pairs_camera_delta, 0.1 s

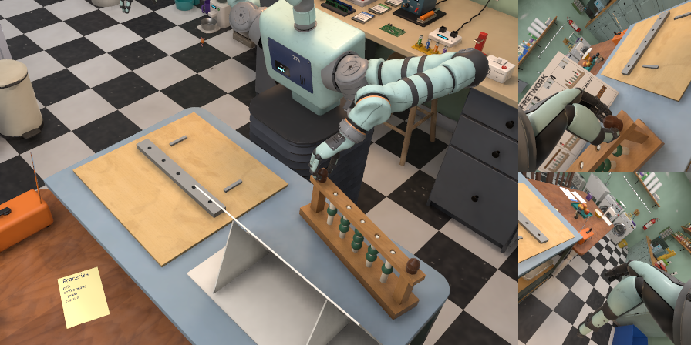R -358 -505 1537, -3 73 69, -75 44 -50, 81, tips 13 -10 103, 18 89 104, 3 90 105. L 154 -1 1226, -4 72 69, 88 -30 36, 21, tips 13 -21 105, 18 -55 105, 3 -54 105. Base. Camera 993, 4 -73 -69

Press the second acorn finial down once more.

R: position x=+0 y=+0 z=+0 | L: position x=+0 y=+0 z=+0 grip=-16 thumb thumb_x=+1 thumb_y=-10 thumb_z=-2 index index_x=-1 index_y=+5 index_z=-1 middle middle_x=+0 middle_y=+2 middle_z=+0 | base forward=+0 left=+0 turn_left=+0.0
